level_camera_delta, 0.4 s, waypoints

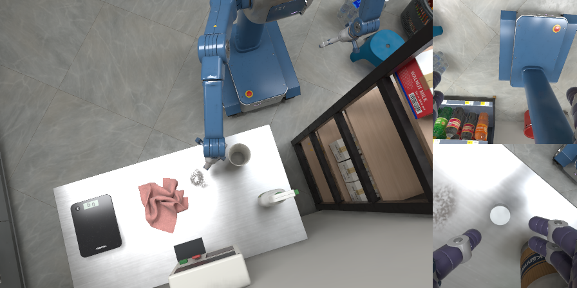R -9 1314 190, 0 100 1, 55 -1 84, 49, tips 0 -34 146, 12 33 146, -12 33 146. L 533 1355 709, -7 97 24, -96 0 -29, 126, tips 0 75 145, 12 -74 147, -12 -74 147. Camera 1396, 0 98 18, 100 0 0

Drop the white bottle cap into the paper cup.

R501507500500500500501t500500500i500500500m500500500 L500506499
